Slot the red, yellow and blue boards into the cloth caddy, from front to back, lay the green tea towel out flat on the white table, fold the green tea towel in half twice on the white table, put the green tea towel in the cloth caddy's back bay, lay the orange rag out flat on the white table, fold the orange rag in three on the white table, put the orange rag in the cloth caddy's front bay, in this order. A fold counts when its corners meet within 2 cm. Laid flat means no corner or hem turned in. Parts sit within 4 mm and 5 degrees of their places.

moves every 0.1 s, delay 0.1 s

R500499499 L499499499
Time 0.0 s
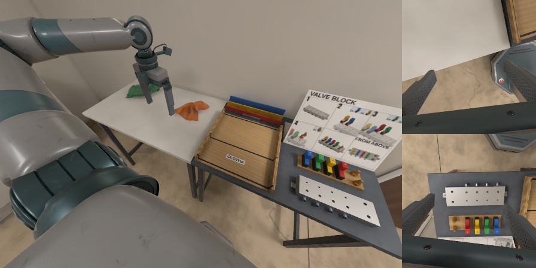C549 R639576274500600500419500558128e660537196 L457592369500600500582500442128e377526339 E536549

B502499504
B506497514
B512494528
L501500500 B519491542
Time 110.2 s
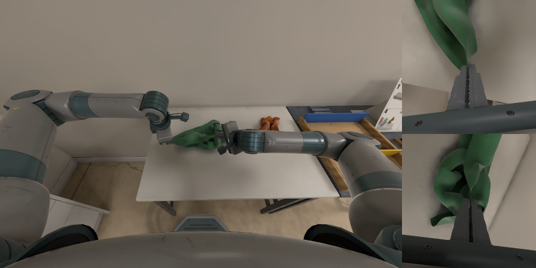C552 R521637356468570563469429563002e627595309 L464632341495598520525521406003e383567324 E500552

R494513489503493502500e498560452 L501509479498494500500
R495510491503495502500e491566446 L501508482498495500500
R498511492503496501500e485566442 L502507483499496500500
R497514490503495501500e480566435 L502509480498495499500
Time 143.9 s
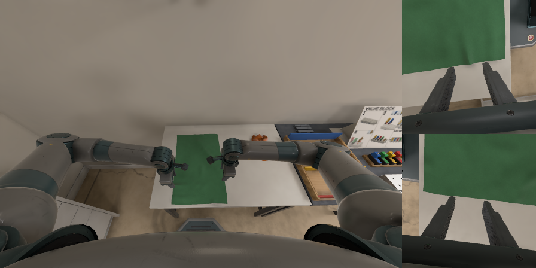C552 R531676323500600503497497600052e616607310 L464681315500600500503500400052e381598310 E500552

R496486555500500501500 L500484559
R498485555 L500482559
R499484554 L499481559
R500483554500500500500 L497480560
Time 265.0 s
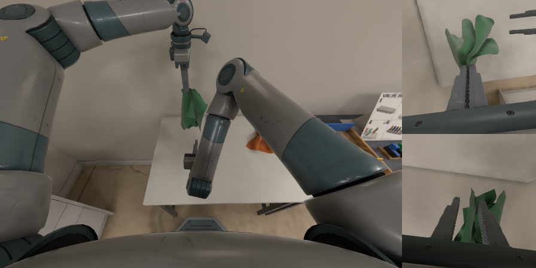C552 R501639349503540592400500503035e528552339 L484589383500600500503500400003e414525336 E500552

R493508530505505500500
R494507527504505500500
R496505520
R498503514502502501500
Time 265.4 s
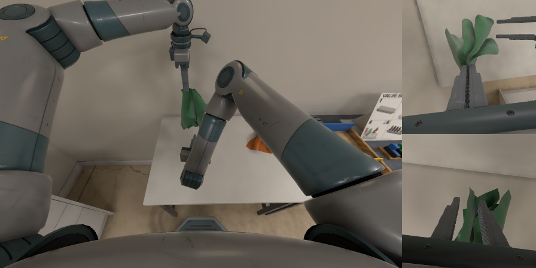C552 R499641358509535593400500510035e527553338 L484589383500600500503500400003e414525336 E500552

hold
R500500503
hold
R501500499500500500500
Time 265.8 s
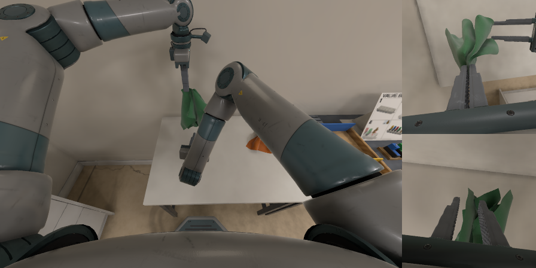C552 R498642361510534594401499511035e527554338 L484589383500600500503500400003e414525336 E500552

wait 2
R501499499
hold
R501499503
R502500507
R503503514501500500500
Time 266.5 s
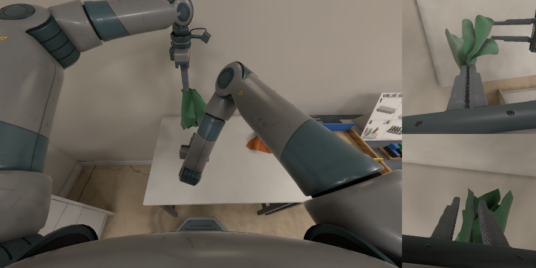C552 R499642362510534593401500511035e527554338 L484589383500600500503500400003e414525336 E500552

R503506519502500500500
R504509523503500499500e511510503
R504510525e520516505
R505510527502501500500
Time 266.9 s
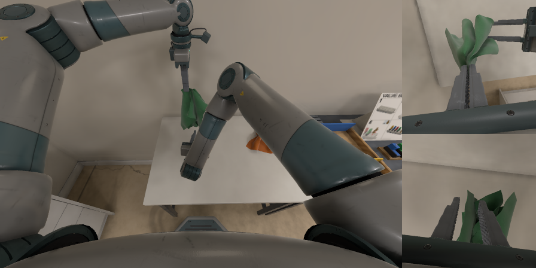C552 R499645368510532594401500511035e529555339 L484589383500600500503500400003e414525336 E500552

R505508527502501500500
R504507522502500500500
R502505515
R501503508
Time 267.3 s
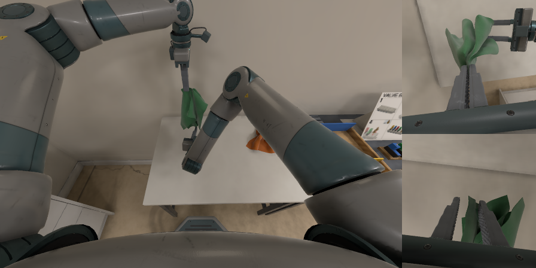C552 R500647376511530595401500512035e534558340 L484588383500600500503500400003e414525336 E500552

R501501503
hold
hold
hold
R501499499501500500465
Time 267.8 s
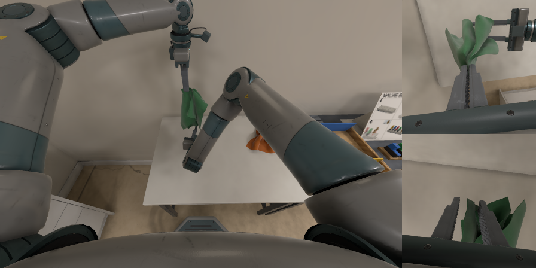C552 R500648378511530595401500511035e534559340 L484588383500600500503500400003e414525336 E500552

hold
hold
R501499499500500500500
hold
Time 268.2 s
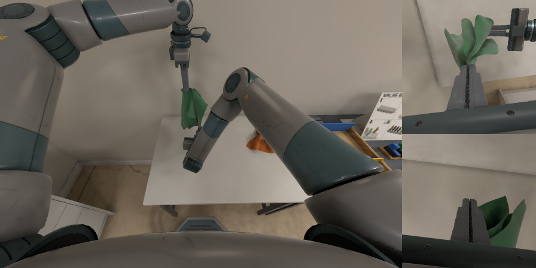C552 R500648378511529595401500511002e534559340 L484588383500600500503500400003e414525336 E500552

hold
hold
hold
hold
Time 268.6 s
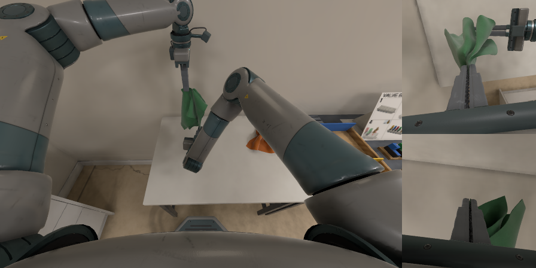C552 R500648378511529595401500511002e534559340 L484588383500600500503500400003e414525336 E500552

hold
hold
hold
R501498498500501501500
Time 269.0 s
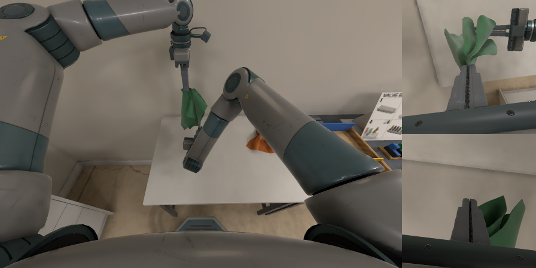C552 R500648378511529595401500511002e534559340 L484588383500600500503500400003e414525336 E500552

R502497497499502502500
R503494496498504505500
R504491496496506508500
R506488496495508511500
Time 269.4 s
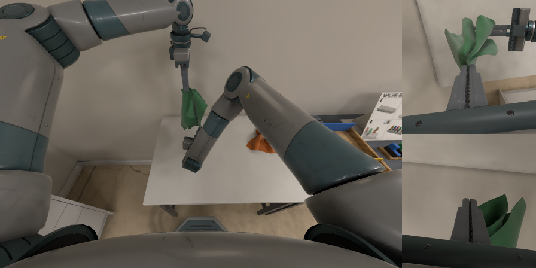C552 R501647377513531594401497514002e535558340 L484588383500600500503500400003e414525336 E500552

R508487496494510514500
R510485494493512516500
R510483493492513517500
R510482492492513518500
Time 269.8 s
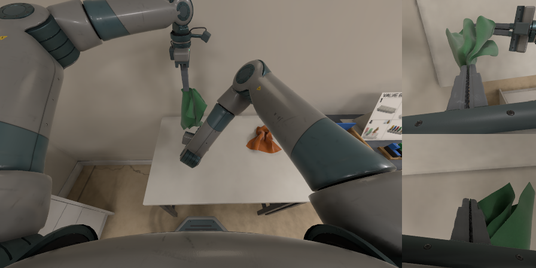C552 R503643376518540590405484526002e541555342 L484588383500600500503500400003e414525336 E500552

R509482492492514518500
R509483491492514518500
R508483491492514518500
R508484492492514519500
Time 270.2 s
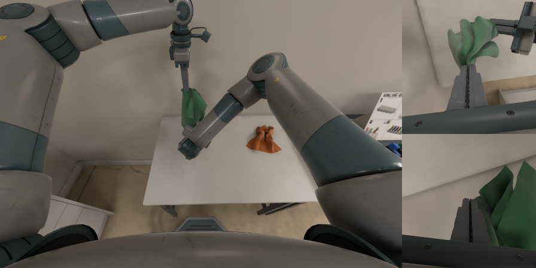C552 R506638374522552583414470542002e551551343 L484588383500600500503500400003e414525336 E500552

R508484493491514519500
R508483493491514518500
R508483493491514518500
R507482492492514518500
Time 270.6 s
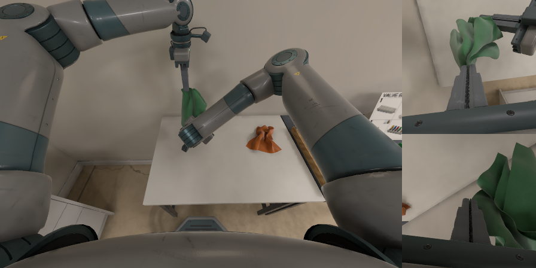C552 R508633371522564573429459557002e562548344 L484588383500600500503500400003e414525336 E500552

R506482491492514518500
R505482491492514518500
R505482491491514518500
R505482492491514519500
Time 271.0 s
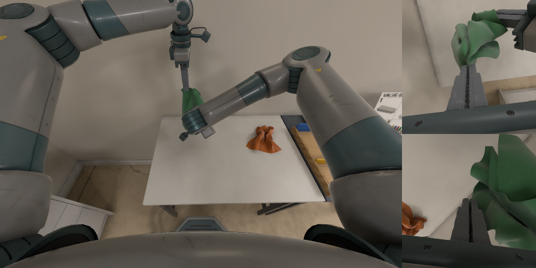C552 R510628369519575564448453571002e573546343 L484588383500600500503500400003e413525336 E500552

R505481492491514519500
R506482492492514519500
R505482492492514518500
R504482492492514518500
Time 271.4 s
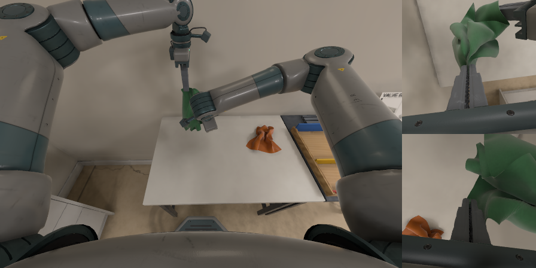C552 R511622367511584554470452582002e584545342 L484588383500600500503500400003e413525336 E500552

R503482493491514518500
R503480494492515518500
R503477494493516517500
R503473494495518515500
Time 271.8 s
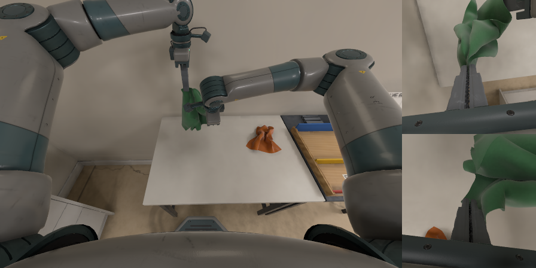C552 R512616365502590544493456589002e594546339 L484588383500600500503500400003e413525336 E500552

R502469495497519513500
R502467496497521511500
R501467497498521511500
R501468497498522511500
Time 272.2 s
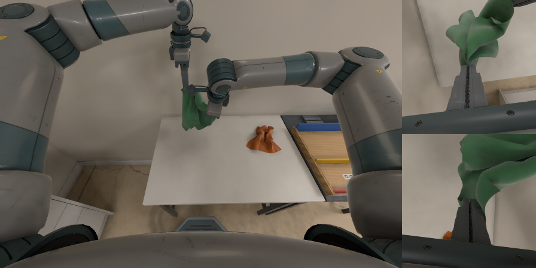C552 R513607364498591540518461590002e599544337 L484588383500600500503500400003e413525336 E500552

R501469497498522511500
R502469496498522511500e504487497
R503469496497522511500
R503468497498522511500
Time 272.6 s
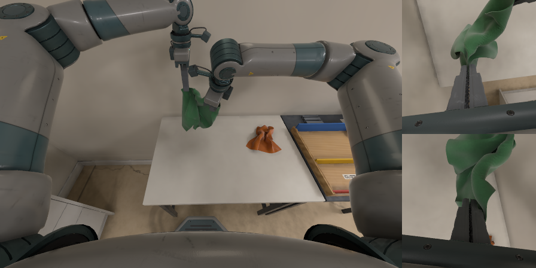C552 R514597363496592539544466584002e600540336 L484588383500600500503500400003e413525336 E500552

R502468498498522511500
R501469498498521510500
R501470498498520510500
R500474498498517508500
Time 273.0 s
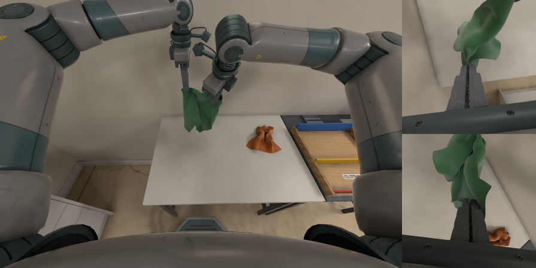C552 R514588363494592538566475571002e602536335 L484588383500600500503500400003e413525336 E500552

R500478498498515507500
R500483498499511505500
R500488499499507504500
R500493499500504502500
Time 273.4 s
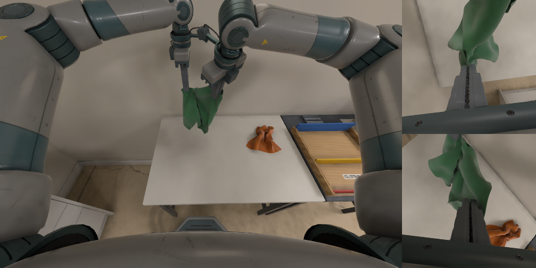C552 R514581363493593537577482561002e602533335 L484588383500600500503500400003e413525336 E500552

hold
hold
hold
hold
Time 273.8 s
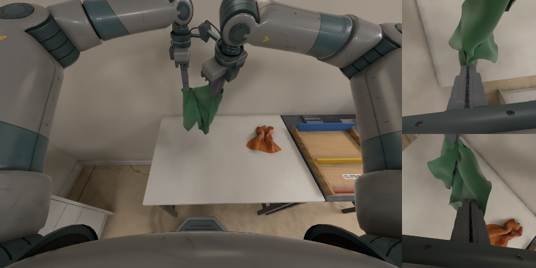C552 R515580363493593537579483559002e603532334 L484588383500600500503500400003e413525336 E500552

hold
hold
hold
hold
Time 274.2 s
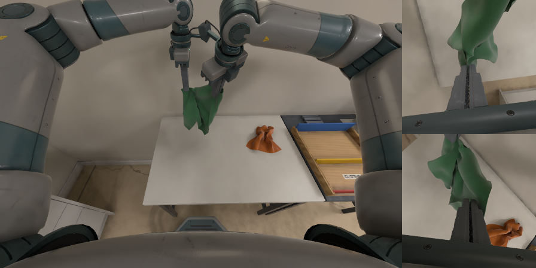C552 R515580363493593537579483559002e603532334 L484588383500600500503500400003e413525336 E500552

hold
L500499498500500500533
hold
hold
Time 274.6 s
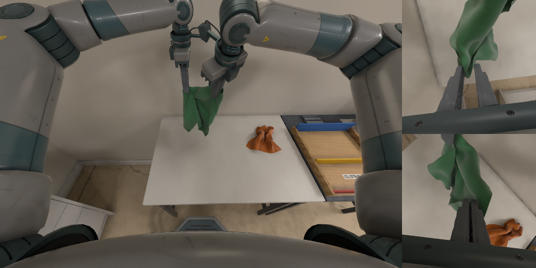C552 R515580363493593537579483559002e603532334 L484588383500600500503500400035e413525336 E500552

hold
hold
hold
hold
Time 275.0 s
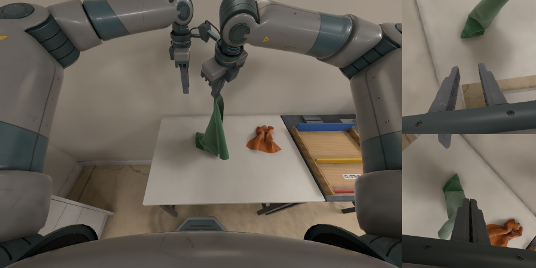C552 R515580363493593537579483559002e602532334 L484588383500600500503500400036e413525336 E500552

L499499499
hold
L498499498
hold
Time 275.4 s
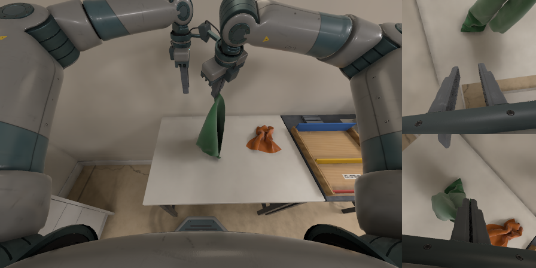C552 R515580363493593537579483559002e602532334 L484588383500600500503500400036e413525336 E500552

L499499498
hold
hold
hold
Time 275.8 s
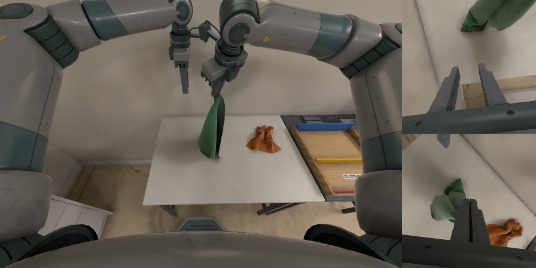C552 R515580363493593537579483559002e603532334 L484588383500600500503500400036e413525336 E500552

hold
R499499499500501501500 L499499499
R498497499501502502500 L498499499
R498495500503505503500 L496498499
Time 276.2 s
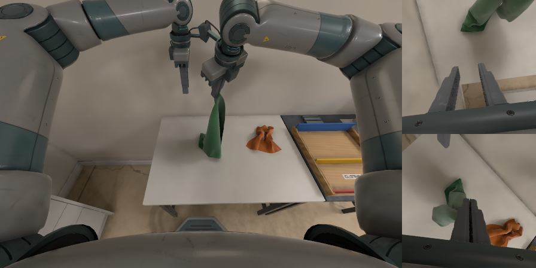C552 R514580363493593537579483558002e603532334 L484588383500600500503500400036e413525336 E500552

R498492501504507505500 L495497499
R497489502506510507500 L492496499
R495486503507512508500 L490495499
R494484503509514510500 L485496498
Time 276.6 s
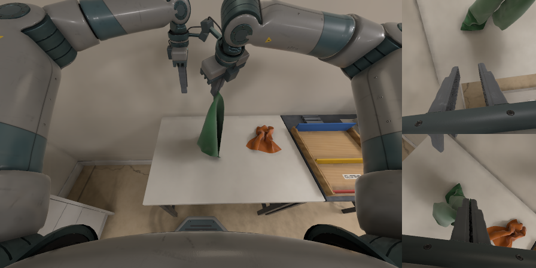C552 R514578364490590542585485551002e603532334 L482588383500600500503500400036e412525336 E500552

R493483502510516510500 L479497496501500500500
R493484502510516510500 L470500494501500497500e470503491
R493485502510516509500 L463503492501500494500
R493487502510515508500 L456506488500500492500
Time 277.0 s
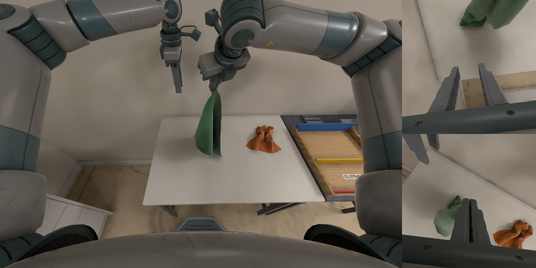C552 R512573365489584553593491535002e602531334 L475587382501600501503501400036e406525334 E500552

R493490502509514506500 L452509486500500490500
R495491502508513505500 L450511484500500490500
R496492502508512505500e488487502 L450512484500500490500e443520469
R497492501508512505500e489480499 L451512484500500490500
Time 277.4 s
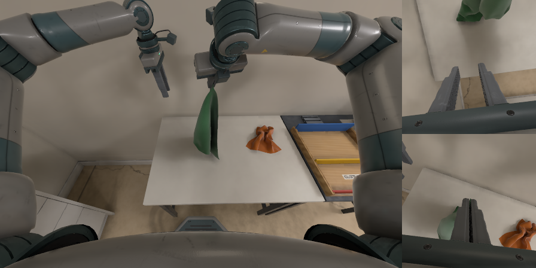C552 R510570366492578562598495519002e599530336 L461591378512599501503501400036e388530326 E500552

R498493500507511504500 L454510486500500491500
R498494499506510504500e489484499 L460509487500500492500
R498495499505508503500e490485499 L467506489500500493500
R499495500504506503500e493484498 L477505491
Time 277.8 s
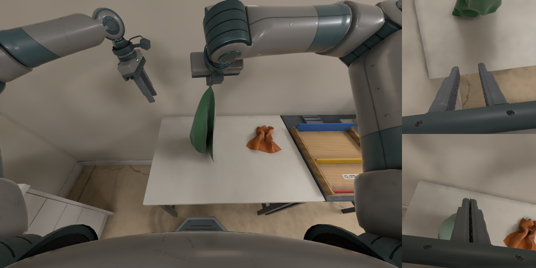C552 R509568367496573568600498507002e595524336 L446594374522598501503501400036e372536316 E500552

R501497500502504502500 L485503494499500497500
R501497499e498491498 L493501496500500498500
hold
hold
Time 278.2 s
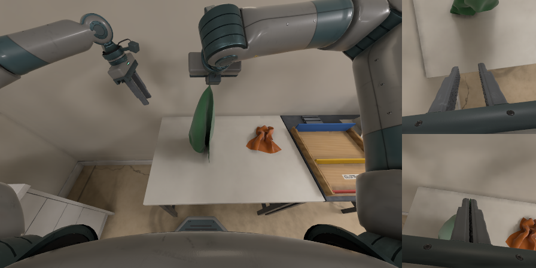C552 R509568367498571570600500503002e594520335 L441596373526597501503500400036e366539311 E500552

hold
hold
hold
hold
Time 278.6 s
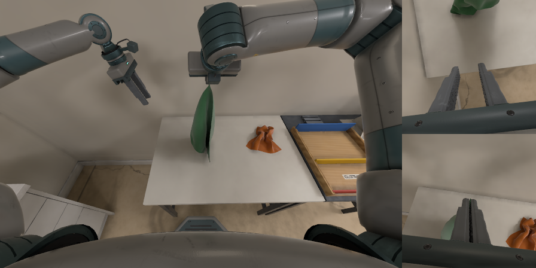C552 R508567367498571570600500503002e593518335 L441595373526597501503501400036e366539310 E500552

R503499499 L502498499
hold
hold
hold
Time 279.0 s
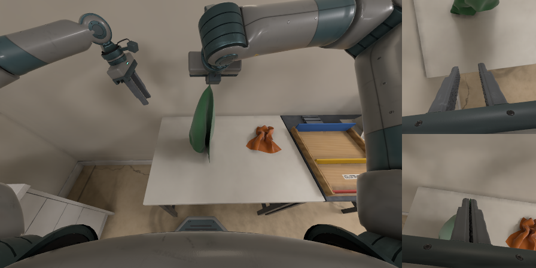C552 R509567367498571570600500503002e594518335 L441595373526597501503501400036e366539310 E500552

R501499498
hold
hold
hold
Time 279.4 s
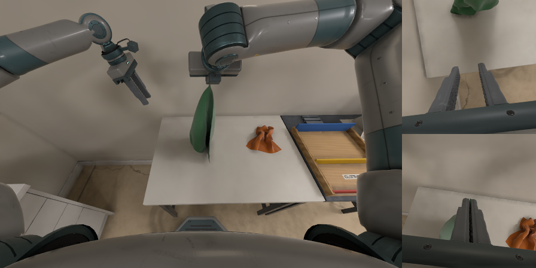C552 R509567367498571570600500503002e594519335 L441595373526597501503501400036e366539310 E500552

hold
hold
hold
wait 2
R501494499e500496501 L501494499e503493503
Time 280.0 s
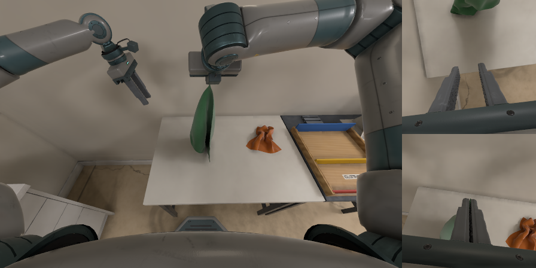C552 R509567367498571570600500503002e594519335 L441595373526597501503501400036e366539310 E500552

R501487499e500488501 L502486499e503486503
R501477498e500479501 L502477499e503477503
R502470498e500473500 L501469498e503471503
R502463498e500468499 L501463498e503467503
